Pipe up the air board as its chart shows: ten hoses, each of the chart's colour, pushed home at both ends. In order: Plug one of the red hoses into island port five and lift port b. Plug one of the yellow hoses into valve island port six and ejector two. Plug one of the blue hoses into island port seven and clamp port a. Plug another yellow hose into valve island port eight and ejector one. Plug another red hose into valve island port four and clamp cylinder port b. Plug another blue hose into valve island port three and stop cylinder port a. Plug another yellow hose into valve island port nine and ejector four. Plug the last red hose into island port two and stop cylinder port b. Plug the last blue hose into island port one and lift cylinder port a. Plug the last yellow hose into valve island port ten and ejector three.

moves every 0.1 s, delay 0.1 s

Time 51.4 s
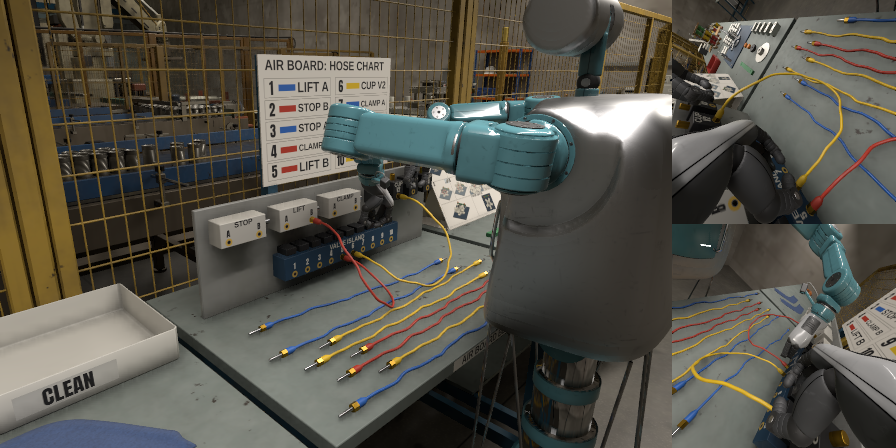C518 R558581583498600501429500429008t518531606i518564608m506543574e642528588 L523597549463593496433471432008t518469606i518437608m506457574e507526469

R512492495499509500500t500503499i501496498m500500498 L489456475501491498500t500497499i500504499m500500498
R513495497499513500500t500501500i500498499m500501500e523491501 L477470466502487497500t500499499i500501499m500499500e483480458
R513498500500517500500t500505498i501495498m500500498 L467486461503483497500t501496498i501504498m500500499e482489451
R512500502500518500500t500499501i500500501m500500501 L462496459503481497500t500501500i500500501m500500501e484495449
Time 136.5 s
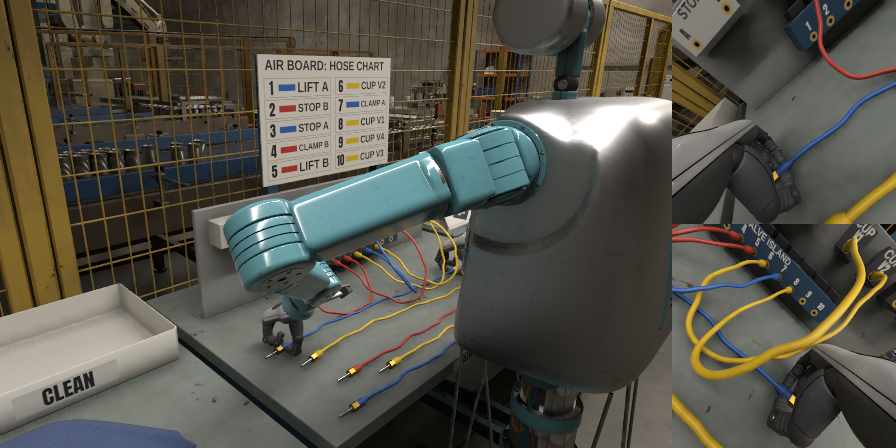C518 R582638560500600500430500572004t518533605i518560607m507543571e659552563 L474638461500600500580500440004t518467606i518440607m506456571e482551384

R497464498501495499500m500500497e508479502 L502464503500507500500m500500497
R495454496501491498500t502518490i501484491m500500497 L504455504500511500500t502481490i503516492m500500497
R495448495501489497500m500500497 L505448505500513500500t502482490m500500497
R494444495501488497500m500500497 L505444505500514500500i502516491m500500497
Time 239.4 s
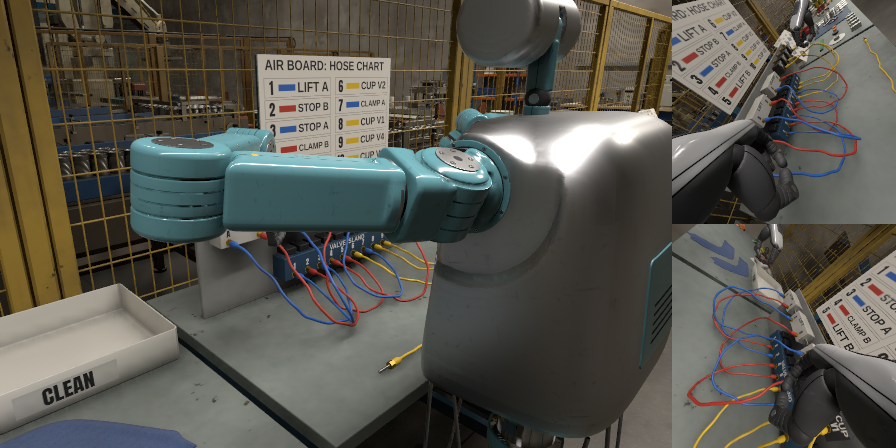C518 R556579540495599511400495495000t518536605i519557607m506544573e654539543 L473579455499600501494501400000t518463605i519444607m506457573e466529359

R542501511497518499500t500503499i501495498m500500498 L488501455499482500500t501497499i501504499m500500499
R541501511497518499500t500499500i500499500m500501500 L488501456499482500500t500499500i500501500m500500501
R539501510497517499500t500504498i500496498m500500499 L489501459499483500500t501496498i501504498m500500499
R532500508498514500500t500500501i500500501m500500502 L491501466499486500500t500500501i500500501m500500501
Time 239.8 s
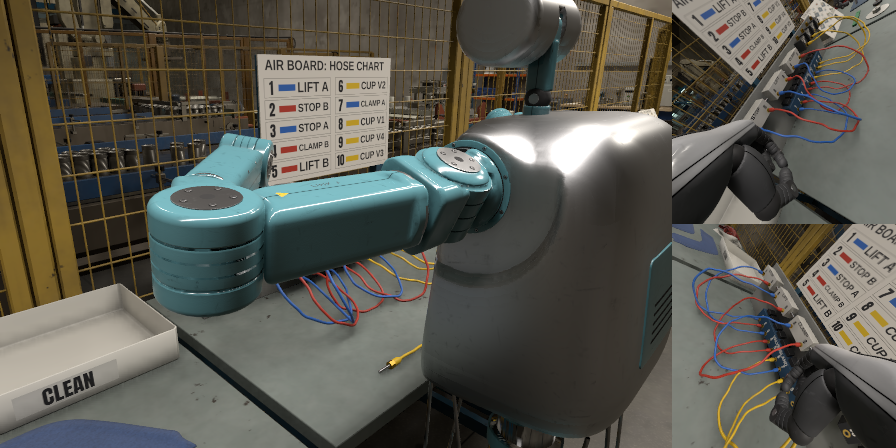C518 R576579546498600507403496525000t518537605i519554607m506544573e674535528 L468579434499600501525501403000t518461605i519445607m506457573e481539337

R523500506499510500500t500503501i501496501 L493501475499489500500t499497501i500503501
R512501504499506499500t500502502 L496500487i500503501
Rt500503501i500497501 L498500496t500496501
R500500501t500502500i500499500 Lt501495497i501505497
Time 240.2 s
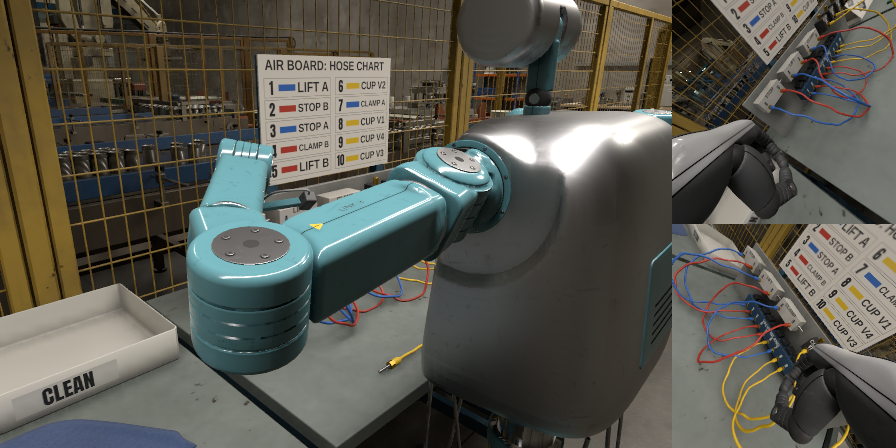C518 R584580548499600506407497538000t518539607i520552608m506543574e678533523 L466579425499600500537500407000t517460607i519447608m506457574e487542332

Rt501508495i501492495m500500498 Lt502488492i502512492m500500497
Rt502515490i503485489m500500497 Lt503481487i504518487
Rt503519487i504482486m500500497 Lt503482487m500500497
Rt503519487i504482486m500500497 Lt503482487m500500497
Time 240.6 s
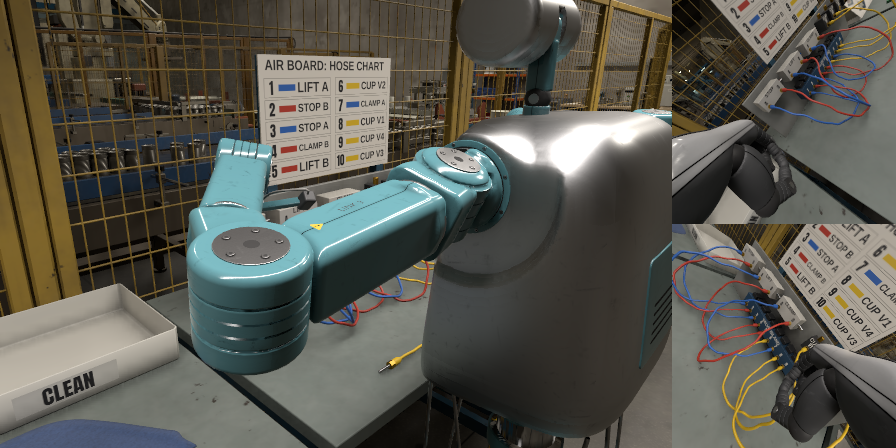C518 R584580548499600506407497538000t518541606i519551608m506544573e678533523 L466579425499600500537500407000t518458606i520449607m506457572e486542332

R501499499m500500497 Lt504481486i504517487m500500497
Rm500500497 Lm500500497
Rm500500497 Lm500500497
Rm500500497 Lm500500497
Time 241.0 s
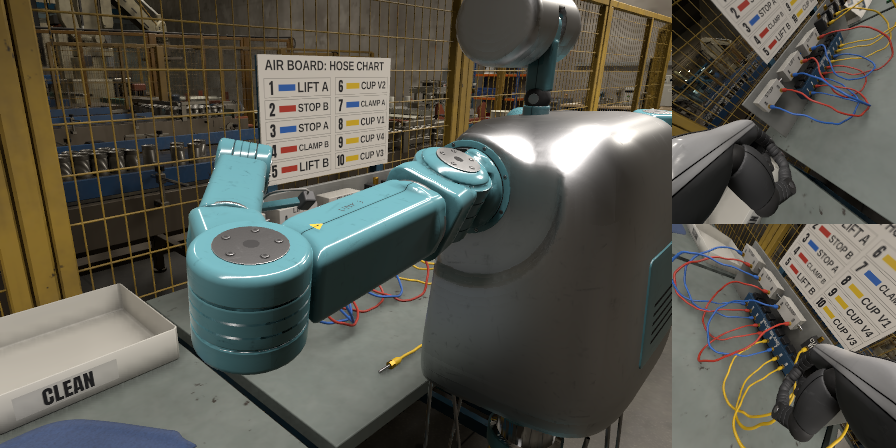C518 R584579548499600506407497538000t518541606i519550607m506544569e678533523 L466579425499600500537500407000t517458606i519449607m507457568e486542332

Rm500500497 Lm500500497
Ri504484487m500500497 Lm500500497
Rm500500497 Lm500499498 B499498500
Rm500501498 Lm500499498 B495492500
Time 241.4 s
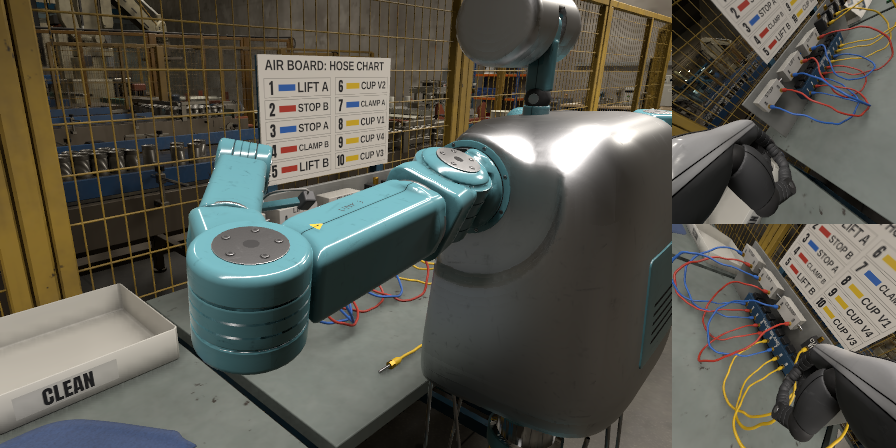C518 R584579548499600506407497538000t518541606i519550607m507544566e678533523 L466579425499600500537500407000t517458606i519449607m507456565e486542332

Rm500501498 Lm500499499 B489481500
Lm500499499 B483470500
R503500501500500501500 B478460500
L502499501500499500500 B475453500
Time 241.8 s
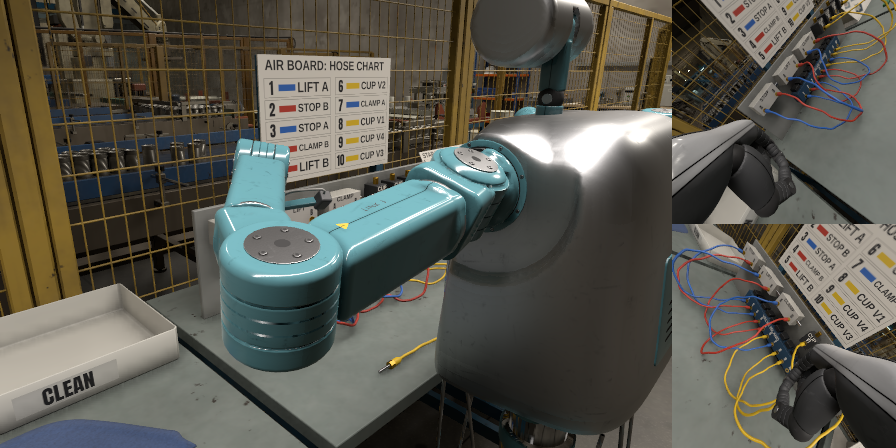C518 R595579551499600506407497538000t517541606i519550607m507545563e692533527 L476579428499600500537500407000t517458606i519449607m507455563e500542336

B472449499
L500500500500500500500 B471447499
R501500500 B472448500
L500500500 B474452500
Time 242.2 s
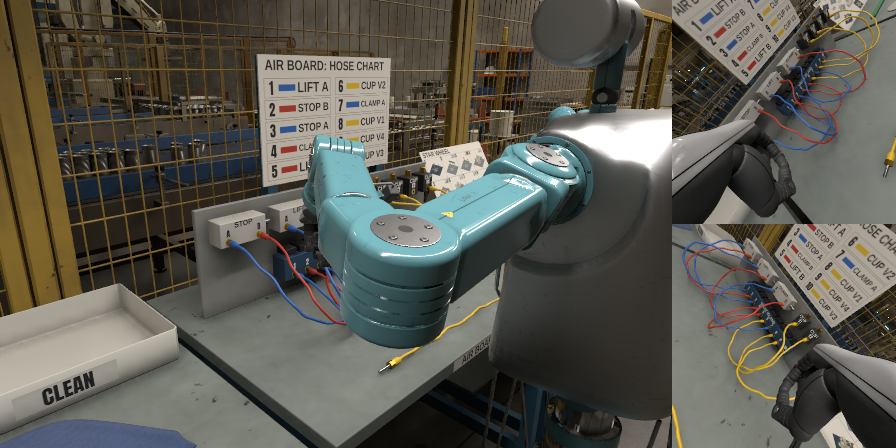C518 R621579558499600506407497538000t517541606i519550607m507545563e718533534 L502579436499600500537500407000t517458606i519449607m507455563e526542344

B477458500
B482467500
B488478500
B494489500
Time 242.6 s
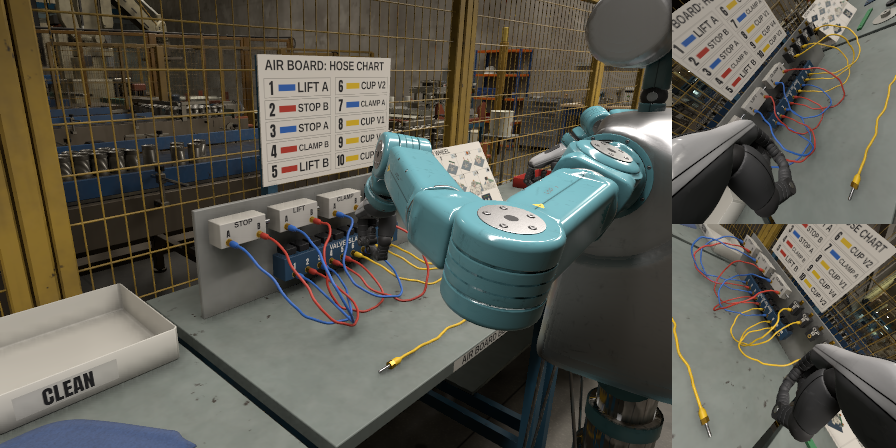C518 R639579564499600506407496538000t517541606i519550607m507545563e732533539 L520579442499600500537500407000t517458606i519449607m507455563e540542348

hold
hold
hold
hold
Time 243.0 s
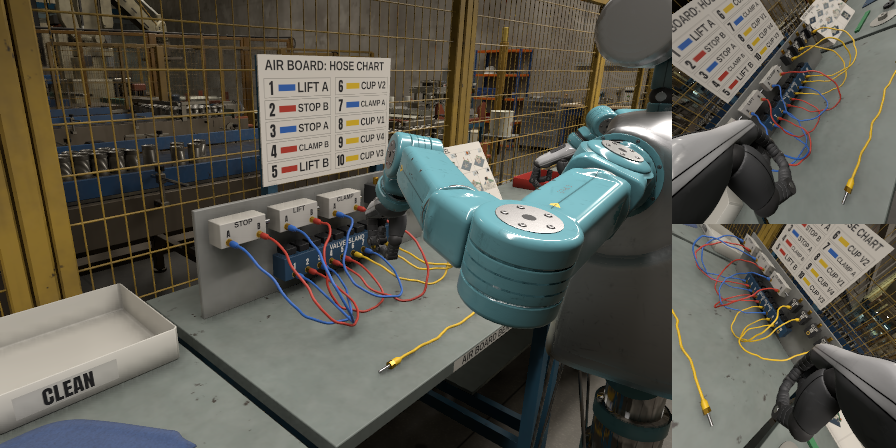C518 R641579565499600506407497538000t517541606i519550607m507545563e735533539 L522579442500600500537500407000t517458606i519449607m507455563e543542349

hold
hold
hold
R500513498499504500500 L500514500500496500500
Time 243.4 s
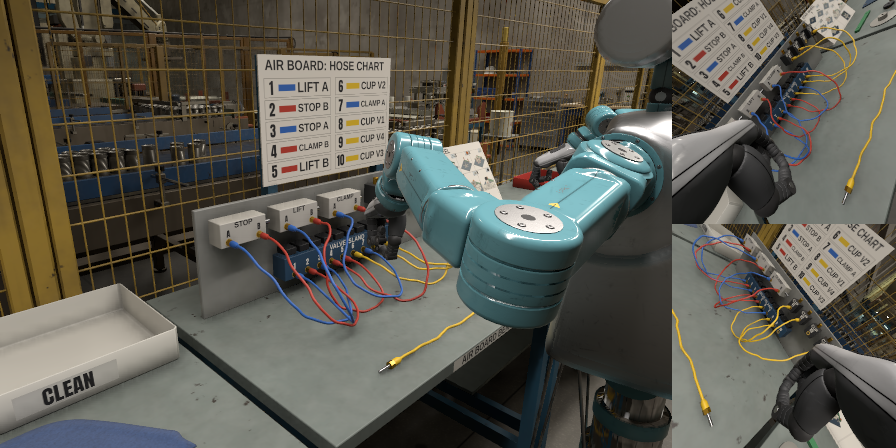C518 R641579565499600506407497538000t517541606i519550607m507545563e735533539 L522579442500600500537500407000t517458606i519449607m507455563e543542349

R500529497499508500500 L501529500500492500500
R500543496498512500500 L501542500500488500500
R499550494498515500500 L500550500500485500500
R499554493498516500500 L501555500500484500500
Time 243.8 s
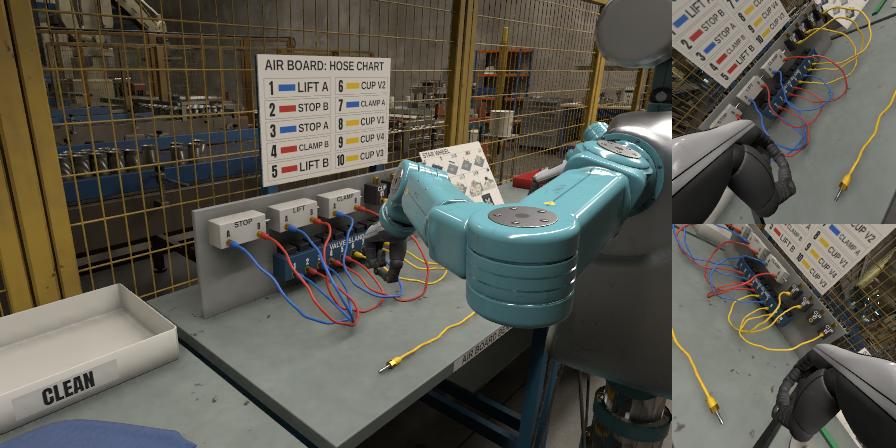C518 R641596563500600503415498552000t517541606i519550607m507545563e734534542 L522595442500600499552500415000t517458606i519449607m507455563e543542349

R499555493498515500500 L502556500500485500500t504482487
R499553494498514500500t502513491i502489491m500500502 L502553500501487500500t503487491i503512492m500500502
R498549494499512500500t501505496i501497497m500500504 L503549502501489500500t501495496i501504497m500501506
R496540494500507501500t500493500i499509500m500498508 L504541503500493501500t501507500i499492500m500503508
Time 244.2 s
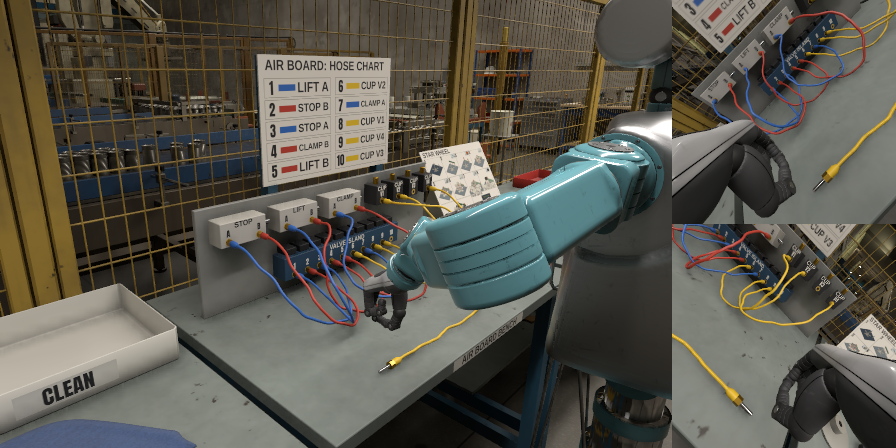C518 R641616560501600500426500567000t518541606i520550607m507545564e728538548 L523616442500600500566499425000t517458606i519449607m507455563e538541354

R496530495t500488501i498514501m500499508 L504530504500497501500t500512500i498486500m500501509
R498516498m500499507 L503516503
R499505499500500500500
Rt500497500 Lm499500502
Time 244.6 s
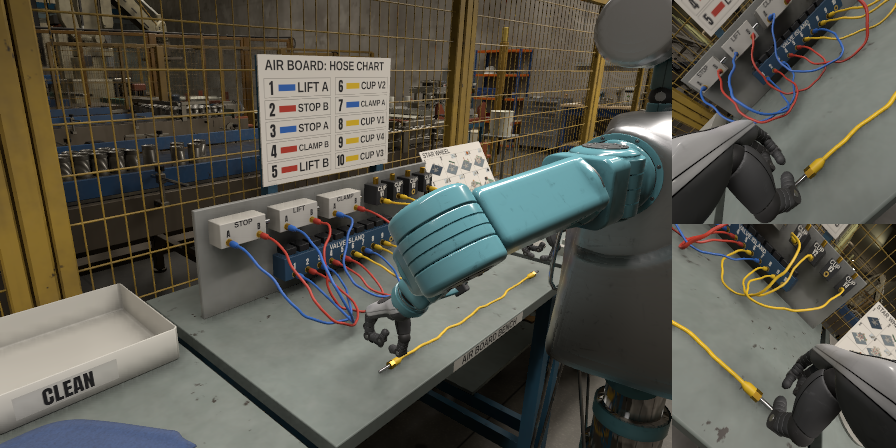C518 R640626558500600500429500570007t518531607i518563608m507543573e722544553 L525626444500600500570500428007t517469606i518436607m507456573e530542363

R500500500 L499500500
hold
R497504497 L503504503e498503503
R491512492500501500500 L509512507500499500500e492509512
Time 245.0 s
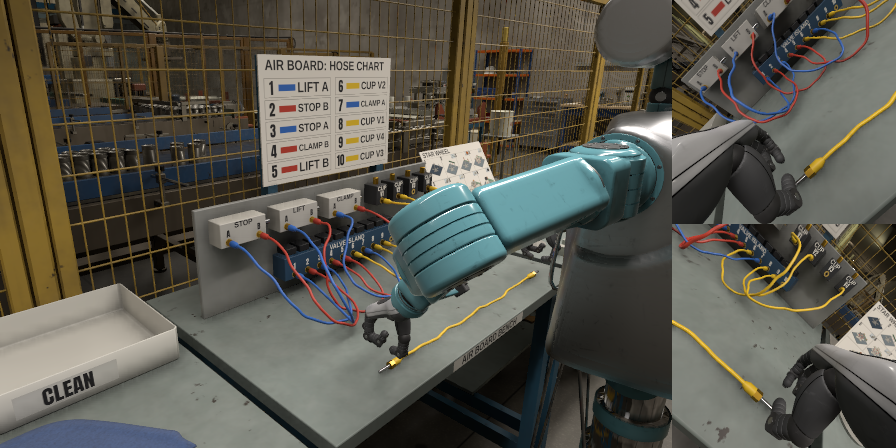C518 R639626558500600500429500570009t518529606i518564608m507543574e722544553 L525626444500600500570500428009t517470606i518435607m506457574e530542363

R488518489 L512519511e488513520
R487520488 L511520512501499500500e488513523
R490519490e481514509 L509519509501499499500
R495518494 L506517505500499500500
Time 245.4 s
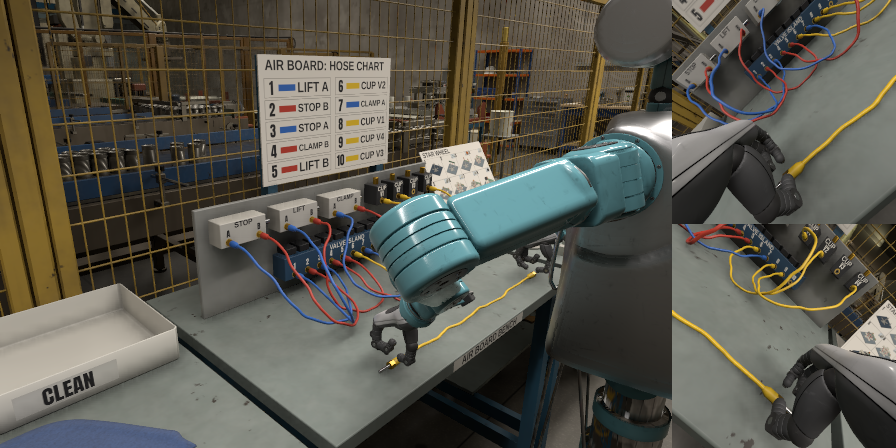C518 R635634554500600500429500571010t518529606i518564608m507543574e715550556 L529634448500600501571500429009t517470606i518435607m506457574e526547370

R497513498 L503513502
hold
hold
Rt500503500i500498500 L500501499t500498501i500502501
Rt500505500i500495500 Lt500495501i500504501
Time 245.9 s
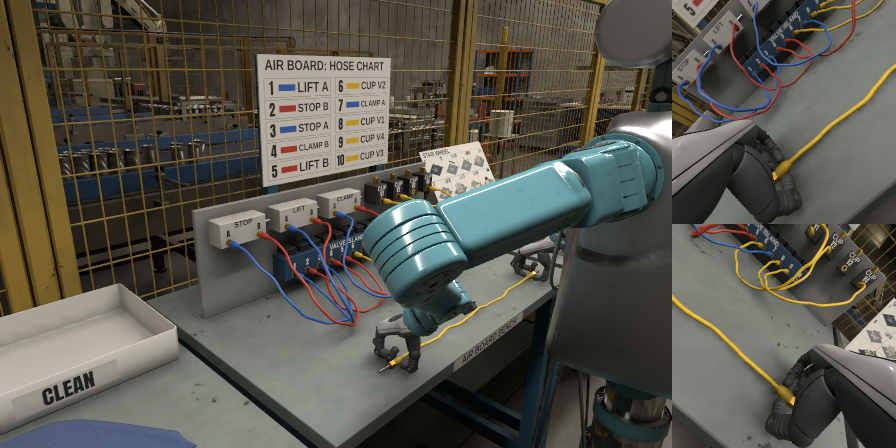C518 R634638553500600500429500571009t518529606i518564607m507543574e711554558 L530638449500600500571500430009t517470606i518435607m506457574e524550375

Lt500496500
Ri500496500 Lt500497500i500505500
Rt500499500i500499500 Lt500503500i500501500
Rt500501499i500498499m500500498 Lt500501499i500502499m500500499
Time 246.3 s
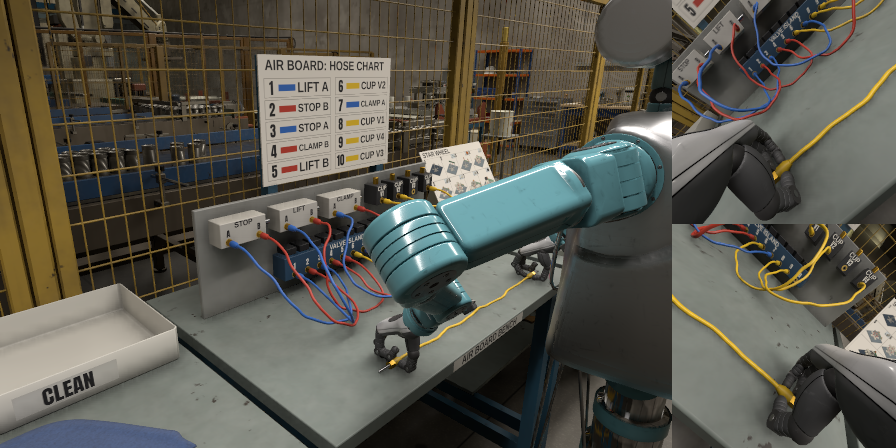C518 R634638553500600500429500571004t517533607i518561608m507543574e711554558 L530638449500600500571500430004t517467607i518438608m506457574e524550375

Rm500500497 Lt501499498i501502498m500500497
R501501500t501503499i501497499m500500497
R501497500t501508497i501493497m500500497 L500496500t501493497i501507497m500500497
R501489500t502514493i503487493m500500497 L500488501t501487494i502512494m500500497
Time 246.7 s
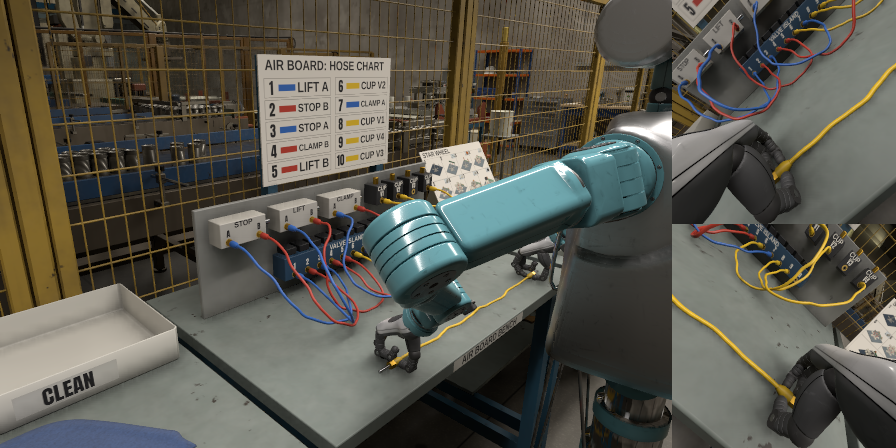C518 R634638553500600500429500571004t518533606i518560607m507543571e711554558 L530638449500600500571500430004t518467605i519439606m506457572e524550375

R498476501500498500500t502519490i503483490m500500497 L499477502500502500500t502483491i503516491m500500497
R496465502500494500500m500500497 L498466504499505501500t502483491i503515492m500500497
R494456503500491499500t502519489i501484491m500500497 L496456506498508502500t502482490i503515492m501500497
R492450504500489500500m500500497 L495449508497511502500m501500497
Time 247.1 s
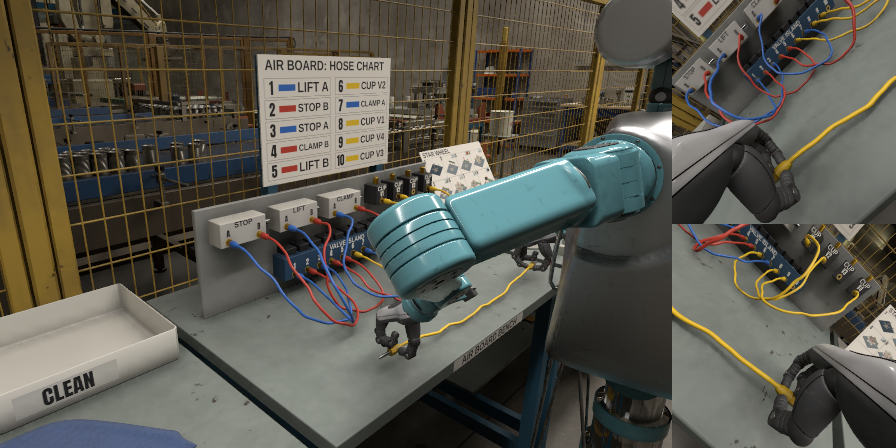C518 R633629553500600500427500568001t518534606i520558606m507543568e715549557 L530629450499600500569500427001t518465605i519442606m506457568e526546371

R492446504500487500500m500500497 L494446509497512502500i503516491m500500497
R491445504500486500500m500501498 L494445509497512502500m500500497
R491445504500486500500 L494445509497511502500
R491445504500487500500 L495445509497512502500
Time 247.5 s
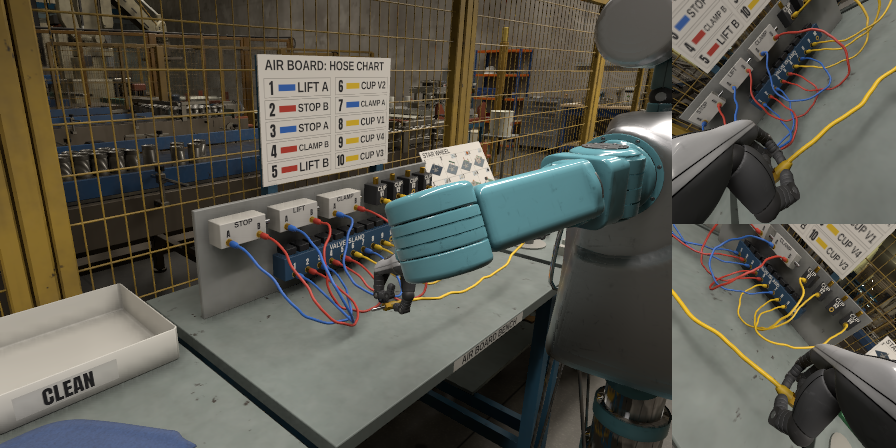C518 R629604555500600501414500551001t518535606i519558607m507544564e722540553 L527604453495600495554499416000t518465605i519441606m506457564e529539364

R489447504500485500500m500501499 L497447513496513503500m500498499
R485452504500483500500 L499452518496515503500
R479462503499481500500 L502462524495516503500
R475474503499481499500 L504474529495516503500
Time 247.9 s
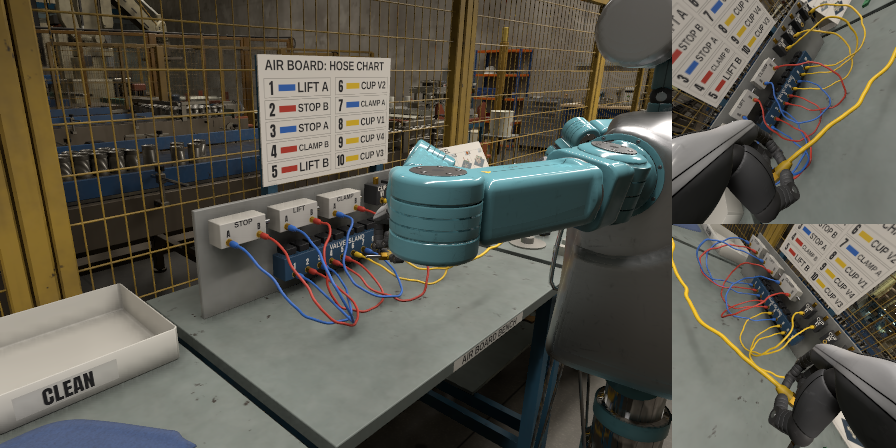C518 R624582556500600501405499531001t518536606i519558607m507545563e718537556 L525582460490599492536496407001t518464605i519441607m507455563e525533371

R473486502500481500500e473496517 L507486533496517503500e485480537
R471495502500481500500e472496516 L509495535496517503500
R470500501500480500500 L510500536496517504500
R470502501500480500500 L510502537496517504500
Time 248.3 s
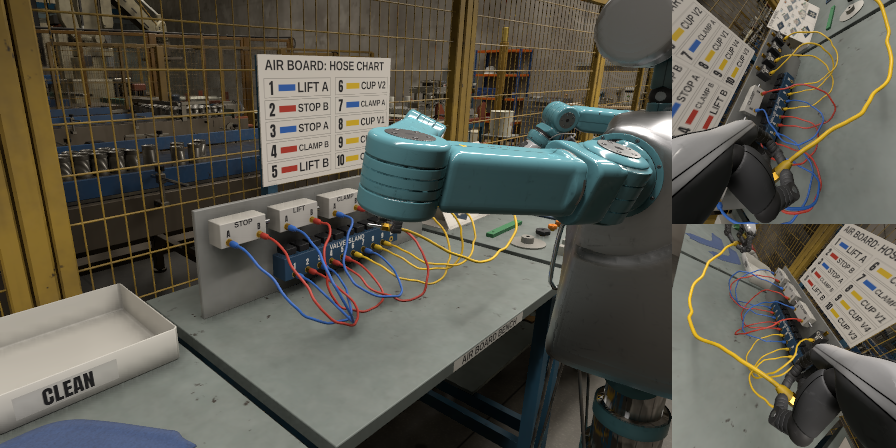C518 R613577557500600501400500506001t518536606i519558607m507545563e709536561 L528577472483598489516491402001t518464605i519441607m507455563e520527383

R470501502501481501500 L510502537496517503500
R470501501501481501500 L511502536496517503500
R470501501500481500500 L511501536497517504500
R470501501500481500500 L510501537497517504500e501493540
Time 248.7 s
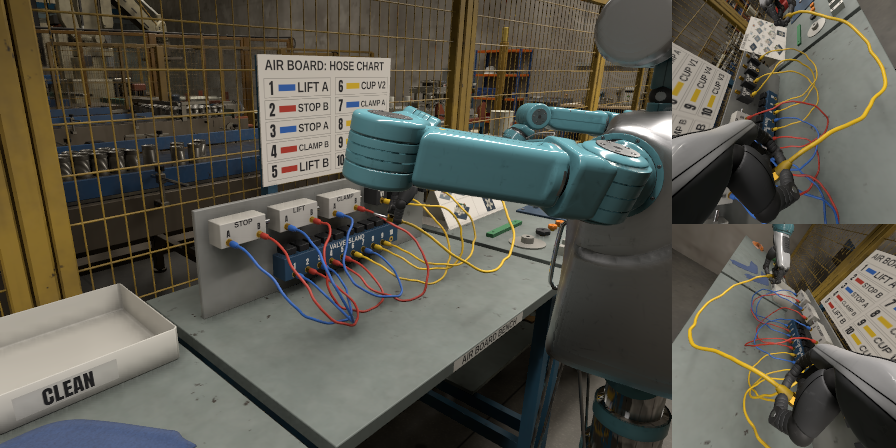C518 R599578557500600501404500474001t518536606i519558607m507545563e691537567 L532578489474596487488484402001t518464605i519441607m507455563e516524406

R470501501500481500500 L510502537496516503500e504492542
R470501502501481501500 L510501536496516503500
R470501502501481501500 L511501535496517503500
R471502501501481500500 L510501535497517504500
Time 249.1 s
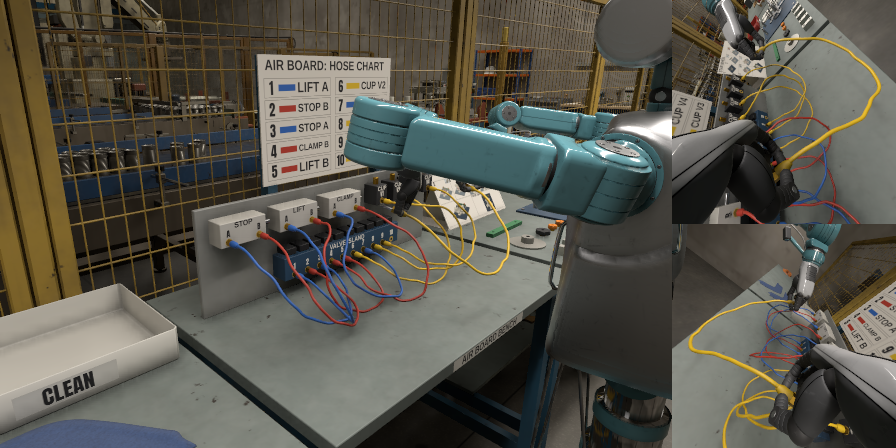C518 R588578558499600501413500451001t518536606i519558607m507545563e678539569 L535578503468594488469478408001t518464605i519441607m507455563e518522419

R474501501500483500500 L509501531497514503500
R479500501500487500500 L507501524498511502500
R487500500501492500500 L505501515499508501500
hold
